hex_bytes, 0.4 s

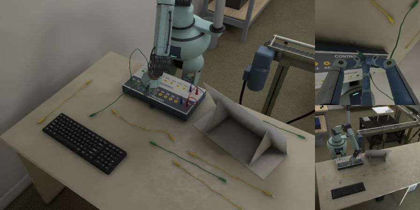R -63 1007 1096, -28 91 32, -64 -42 65, 5, tips 0 -18 147, 7 -1 142, -7 -1 141. Base. Camera 1147, 0 71 70, 100 0 0

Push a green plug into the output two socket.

546A9C95A4087558B9F23800800800800800800800800800800800800
